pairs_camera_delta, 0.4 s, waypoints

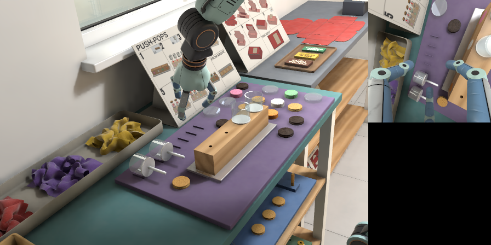R 13 -50 1101, -7 64 76, 64 62 -46, 75, tips 0 -45 147, 39 23 147, -39 23 147. Base. Camera 651, -10 -87 -48

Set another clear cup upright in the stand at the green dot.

position x=-72 y=+51 z=+17 rotation rx=-21.3 ry=-0.4 rz=-13.5 grip=-1 thumb thumb_x=+0 thumb_y=+0 thumb_z=+0 index index_x=+0 index_y=+0 index_z=+0 middle middle_x=+0 middle_y=+0 middle_z=+0
